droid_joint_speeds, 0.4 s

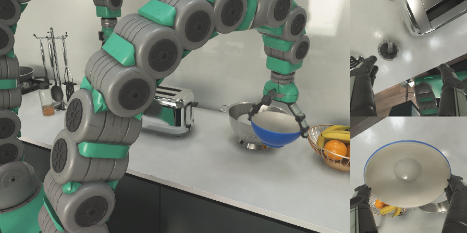R joints 8 8 4 17 -5 26 -102, 644 -340 190, 20 2 -98, 0 100 2, 126, tips 0 -82 140, 12 79 142, -12 79 143. L joints 3 3 3 17 -6 33 72, 504 281 267, 0 0 -100, -21 -98 0, 126, tips 0 75 145, 12 -74 147, -12 -74 147. Camera -102 -630 545, 66 62 -41, 69 -72 3

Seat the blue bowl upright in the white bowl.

[-0.12, 0.08, -0.06, -0.13, 0.09, 0.09, 0.13, 0.00, 0.000, 0.000, 0.000, 0.000, 0.000, 0.000, 0.000, 0.000, 0.000, 0.00, 0.00, 0.00, 0.00, 0.00, 0.00, 0.00, 0.00, 0.000, 0.000, 0.000, 0.000, 0.000, 0.000, 0.000, 0.000, 0.000]
